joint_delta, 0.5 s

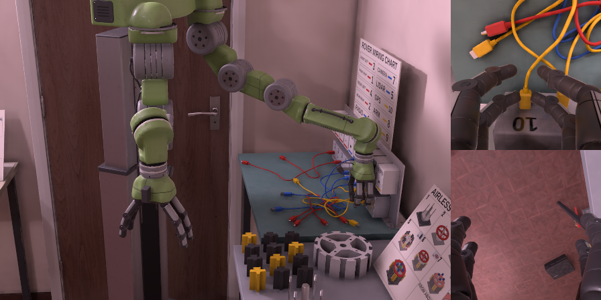R joints 63 4 78 35 108 162 41, 297 -617 265, 0 0 -100, 100 7 0, 126, tips 18 -74 147, 18 74 147, -18 74 147, -18 -74 147. L joints -4 42 21 18 29 -96 -31, 657 156 54, 0 0 -100, -44 90 -1, 23, tips 18 20 147, 18 -18 147, -18 -13 144, -18 13 144. Torso joints 817. Base. Camera 847 -1629 918, -33 87 -37, 93 36 1

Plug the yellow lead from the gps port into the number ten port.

R500502504495498502498500 L480411617539536414529498t500499500i500500500m500510496r500487495 T498 B500500500
